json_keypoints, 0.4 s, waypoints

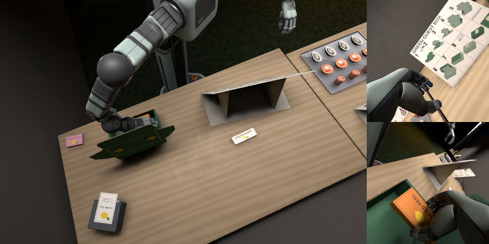R 157 -494 888, 0 2 -100, 53 85 2, 49, tips 13 6 105, 18 68 105, 2 68 105, -10 68 102. L 402 256 975, 18 -18 -97, -68 69 -26, 31, tips 12 -18 104, 18 -61 105, 3 -61 105, -11 -61 102. Base. Camera 516 -605 1732, -26 25 -93, 80 60 -6
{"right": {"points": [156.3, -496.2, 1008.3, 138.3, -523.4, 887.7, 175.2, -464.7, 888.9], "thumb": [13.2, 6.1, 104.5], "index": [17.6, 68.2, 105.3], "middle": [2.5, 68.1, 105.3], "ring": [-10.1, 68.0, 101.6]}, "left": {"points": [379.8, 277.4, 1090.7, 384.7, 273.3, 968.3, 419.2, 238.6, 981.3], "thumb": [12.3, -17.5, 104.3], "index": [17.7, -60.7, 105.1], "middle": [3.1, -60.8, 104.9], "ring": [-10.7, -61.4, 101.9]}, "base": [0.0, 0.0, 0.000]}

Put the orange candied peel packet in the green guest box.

{"right": {"points": [150.2, -509.5, 1006.5, 136.8, -530.8, 886.0, 165.6, -484.3, 887.0], "thumb": [13.8, 29.0, 101.4], "index": [17.8, 55.0, 103.3], "middle": [2.6, 60.2, 104.0], "ring": [-9.7, 65.4, 101.3]}, "left": {"points": [379.8, 277.6, 1090.6, 384.8, 273.3, 968.2, 419.2, 238.7, 981.2], "thumb": [12.2, -17.7, 104.3], "index": [17.9, -60.5, 104.8], "middle": [3.2, -60.6, 104.6]}, "base": [0.0, 0.1, 0.000]}
